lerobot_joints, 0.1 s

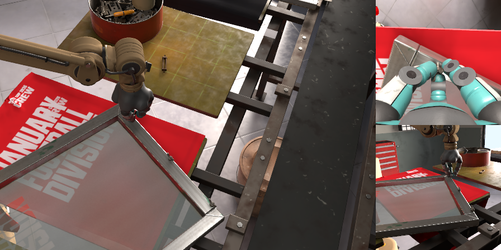R joints 13 62 117 0 90 60, 732 -159 60, 0 0 -100, 29 -96 0, 9, tips 0 -14 120, 15 9 122, -12 7 121. Torso joints 228. Camera 542 -850 1001, 27 52 -81, 92 -39 6
{"j1.pos": 12.8, "j2.pos": 61.7, "j3.pos": 117.0, "j4.pos": 0.1, "j5.pos": 90.2, "j6.pos": 60.4, "grip.pos": 7, "thumb_x.pos": 0.0, "thumb_y.pos": -13.7, "thumb_z.pos": 119.6, "index_x.pos": 14.9, "index_y.pos": 8.6, "index_z.pos": 122.4, "middle_x.pos": -12.4, "middle_y.pos": 7.2, "middle_z.pos": 121.4, "t1.pos": 227.6}

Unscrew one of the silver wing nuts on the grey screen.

{"j1.pos": 12.9, "j2.pos": 61.7, "j3.pos": 116.9, "j4.pos": 0.3, "j5.pos": 90.0, "j6.pos": 32.8, "grip.pos": 0, "thumb_x.pos": 0.0, "thumb_y.pos": -7.0, "thumb_z.pos": 115.4, "index_x.pos": 4.9, "index_y.pos": 2.8, "index_z.pos": 116.1, "middle_x.pos": -5.7, "middle_y.pos": 3.3, "middle_z.pos": 117.6, "t1.pos": 227.6}
